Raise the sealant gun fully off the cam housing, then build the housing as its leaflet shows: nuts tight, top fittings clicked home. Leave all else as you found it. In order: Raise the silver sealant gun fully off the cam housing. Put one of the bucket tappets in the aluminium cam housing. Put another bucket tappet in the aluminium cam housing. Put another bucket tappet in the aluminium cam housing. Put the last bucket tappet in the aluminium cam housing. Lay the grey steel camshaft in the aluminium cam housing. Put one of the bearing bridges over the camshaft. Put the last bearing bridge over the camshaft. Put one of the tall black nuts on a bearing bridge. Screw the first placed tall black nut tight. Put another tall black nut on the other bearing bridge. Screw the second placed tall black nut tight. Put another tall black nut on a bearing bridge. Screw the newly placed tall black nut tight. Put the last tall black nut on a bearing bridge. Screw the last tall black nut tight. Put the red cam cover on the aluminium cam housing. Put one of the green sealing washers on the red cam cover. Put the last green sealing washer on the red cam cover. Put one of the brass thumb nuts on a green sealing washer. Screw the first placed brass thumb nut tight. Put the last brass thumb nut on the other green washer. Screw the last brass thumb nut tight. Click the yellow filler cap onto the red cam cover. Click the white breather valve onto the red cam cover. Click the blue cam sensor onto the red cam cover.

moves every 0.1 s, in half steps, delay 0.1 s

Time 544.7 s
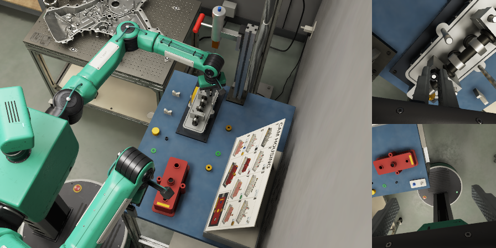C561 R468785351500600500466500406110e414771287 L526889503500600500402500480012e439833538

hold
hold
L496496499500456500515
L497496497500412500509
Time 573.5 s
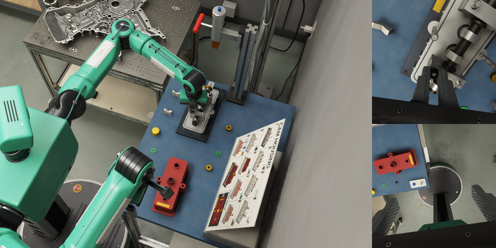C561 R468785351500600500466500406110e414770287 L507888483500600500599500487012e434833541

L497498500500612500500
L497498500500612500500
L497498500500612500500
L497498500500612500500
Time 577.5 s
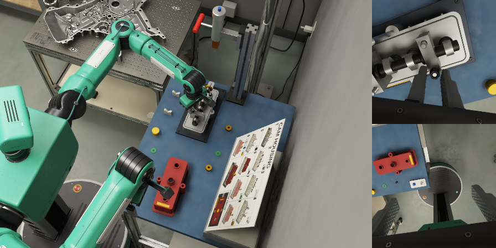C561 R468785351500600500466500406110e414770287 L507889483500600500431500428021e433833541

L497498500500388500500
L497498500500388500500
L496498499500390500500
L497496497500390500500
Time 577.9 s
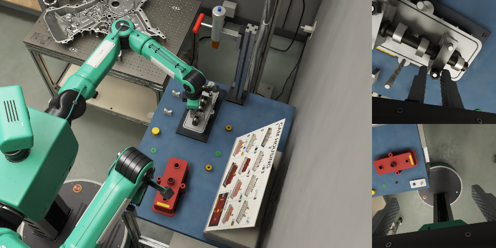C561 R468785351500600500466500406110e414770287 L507889483500600500504500400021e433833541

L497496497500388500500
L497498500500390500500
L497498500500388500500
L497498500500388500500
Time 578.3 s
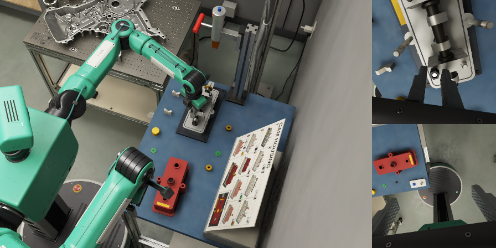C561 R468785351500600500466500406110e414770287 L507889483499600500575500434021e433833541

L499498499501388499500
L499496499501396499500
L497496497500434500500
hold
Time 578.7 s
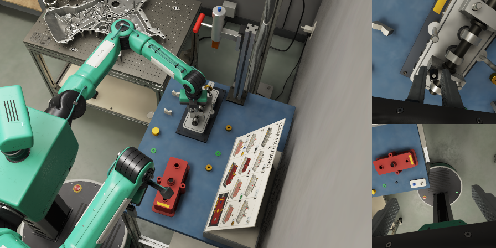C561 R468785351500600500466500406110e414770287 L507889483500600500600500507021e433833541

hold
hold
L499498499500544500479
L499498499500590500500
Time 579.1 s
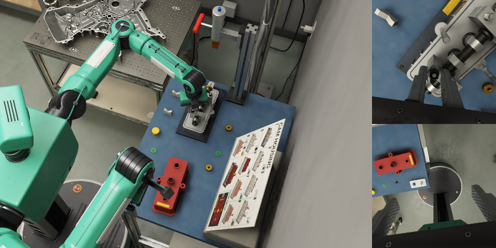C561 R468785351500600500466500406110e414770287 L507889483500600500598500518021e433833541

L499498499500610500500
L497498497500612500500
L497498497500612500500
L497498497499610499500
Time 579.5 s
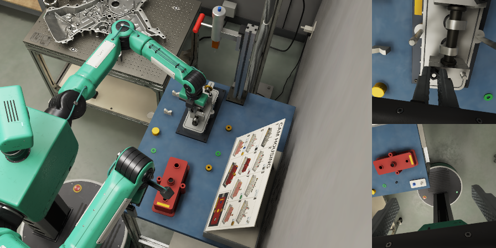C561 R468785351500600500466500406110e414770287 L507889483499600500586501449012e434834540

L497498497499610499500
L499498499500612500500
L497498500500612500500
L497498500500612500500
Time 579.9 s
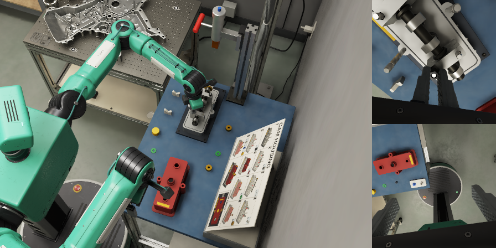C561 R468785351500600500466500406110e414770287 L507889483500600500523500403012e434834541

L497498500500610500500
L497498500500610500500e506496500
L499498499500612500500
L499498499500612500500
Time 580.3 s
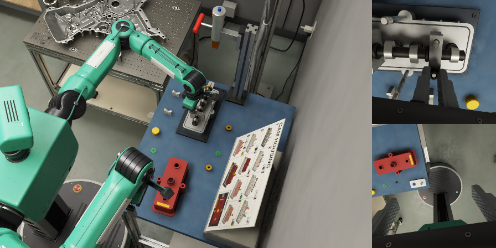C561 R468785351500600500466500406110e414770287 L507889483500600500446500416012e434833541

L499498499500612500500
L499498499499612499500
L499498499499610499500
L499498499500612500500
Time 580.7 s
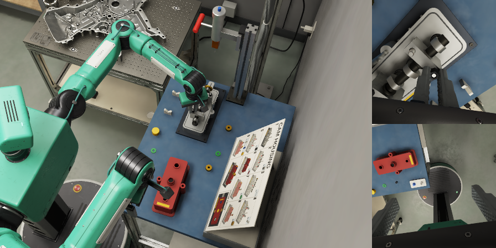C561 R468785351500600500466500406110e414770287 L507889483500600500402500481012e434833541

L499498499501612499500
L499498499500610497500
L499498499499610499500
L499498499500612500500
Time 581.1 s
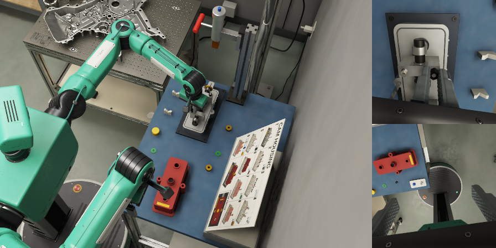C561 R468785351500600500466500406110e414770287 L507889483500600500418500558012e434833541

L499498499500612500500
L497498497500610500500
L497498497499610499500
L497498497499604499500
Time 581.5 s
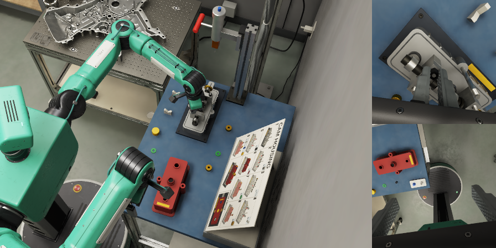C561 R468785351500600500466500406110e414770287 L507889483500600500485500599012e434833541

L497498497499568499500
L497498497500518500515
L499498499500460500509
L499498499500414500500
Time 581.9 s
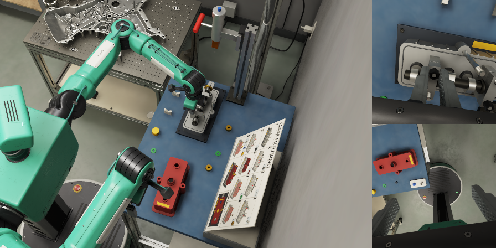C561 R468785351500600500466500406110e414770287 L507889483500600500532500595026e434833541

L497498500499392499500
L497498500500390500500
L497496500500388500500
L499498499500388500500
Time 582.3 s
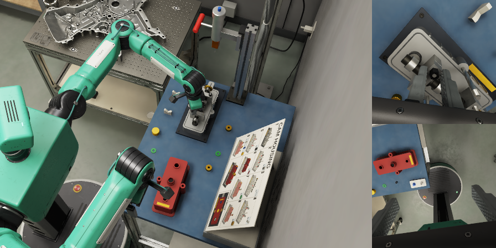C561 R468785351500600500466500406110e414770287 L507889483500600500465500594021e433833541

L499498499501388499500
L497498497500388500500
L496498499500388500500
L497498500500388500500e504500499
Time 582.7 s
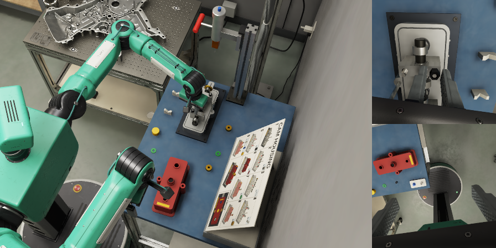C561 R468785351500600500466500406110e414770287 L507889483500600500408500539021e434834541

L497496500500390500500
L499496499500390500500
L497498500500388500500
L499498499500388500500
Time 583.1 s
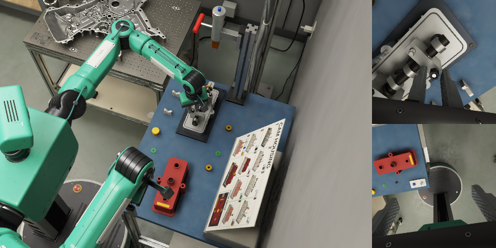C561 R468785351500600500466500406110e414770287 L507889483500600500408500461021e434833541

L499496499500388500500
L496498499500390500500
L496498499500390500500
L496498499500390500500
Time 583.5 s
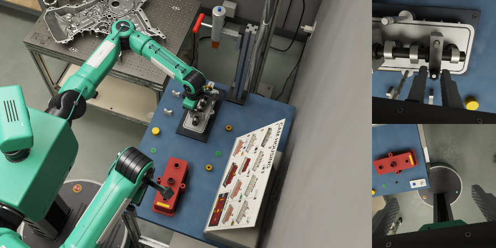C561 R468785351500600500466500406110e414770287 L507889483500600500465500406021e434834541

L499498499500390500500
L499498499500388500500
L499496499500390500500
L497496497500388500500e506496500
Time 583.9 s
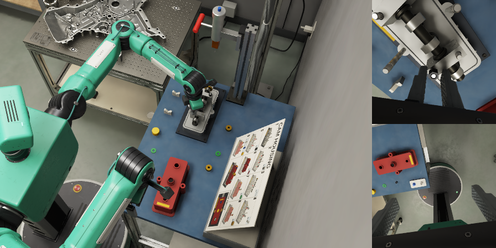C561 R468785351500600500466500406110e414770287 L507889483500600500543500410021e434834540

L496498499500390500500
L497496500500388500500
L497498500500388500500
L499498499501396499500
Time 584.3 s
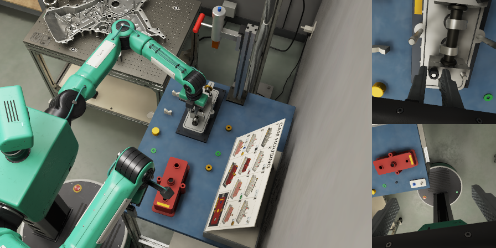C561 R468785351500600500466500406110e414770287 L507889483499600500595501468021e434833540

L499498499501436499500
L497498500500474500500
hold
hold
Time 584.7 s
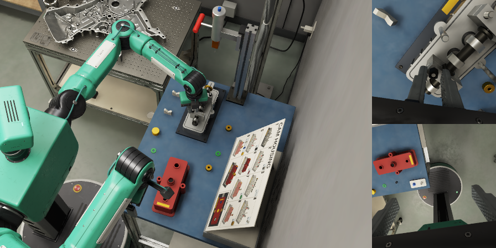C561 R468785351500600500466500406110e414770287 L507889483500600500598500517021e434833540

L497498497499544499479
L497498497499586499500
L497496500501604499500
L497496500501604499500
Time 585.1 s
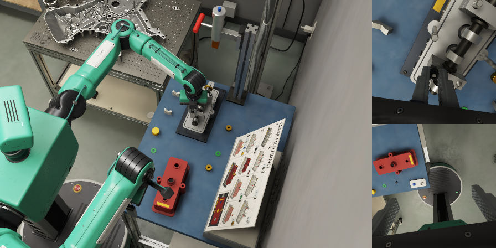C561 R468785351500600500466500406110e414770287 L507889483500600499599500488012e434833541

L497496500500604500500
L499496499500606500500
L499496499500606500500
L499496499500606500500
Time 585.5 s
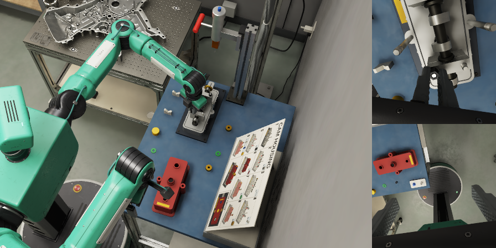C561 R468785351500600500466500406110e414770287 L507889483500600500564500423012e434833541

L499496499500606500500
L499496499500606500500
L499496499500606500500
L499496499499606499500
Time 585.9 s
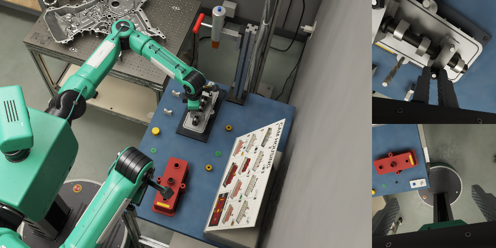C561 R468785351500600500466500406110e414770287 L507889483499600500493500400012e434834540

L499496499499604499500
L500496497500606500500
L500496497500606500500
L500496497499606499500
